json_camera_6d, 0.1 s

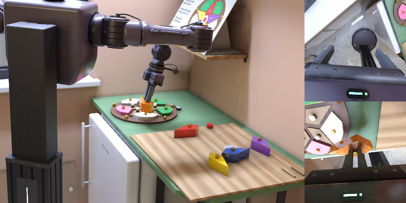R -20 -13 2008, -28 94 22, 35 31 -88, 11. L -474 -336 1998, -5 95 32, 96 13 -24, 110. Base. Camera 755, 5 -95 -32
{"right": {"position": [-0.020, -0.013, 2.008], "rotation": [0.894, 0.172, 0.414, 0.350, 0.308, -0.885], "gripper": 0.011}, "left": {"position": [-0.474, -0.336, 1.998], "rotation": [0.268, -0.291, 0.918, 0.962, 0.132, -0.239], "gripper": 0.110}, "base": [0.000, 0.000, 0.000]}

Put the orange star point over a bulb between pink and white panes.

{"right": {"position": [-0.036, -0.028, 2.057], "rotation": [0.895, 0.168, 0.414, 0.350, 0.313, -0.883], "gripper": 0.000}, "left": {"position": [-0.475, -0.336, 1.998], "rotation": [0.268, -0.292, 0.918, 0.962, 0.130, -0.240], "gripper": 0.110}, "base": [0.000, 0.000, 0.000]}
